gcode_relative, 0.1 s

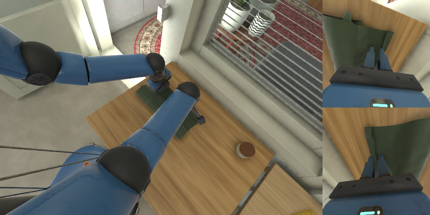R 628 -76 31, 30 2 -95, -95 -5 -30, 16. L 616 77 31, 30 2 -95, 95 7 30, 16. Base. Camera 293 -200 679, 35 27 -90, 76 -65 9

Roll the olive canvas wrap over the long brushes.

T1 G91 G1 X-2.0 Y0.1 Z6.0 A0.1 B0.3 C0.0 S19.7
T2 G91 G1 X-1.6 Y-0.1 Z6.0 A0.0 B0.3 C0.0 S19.8
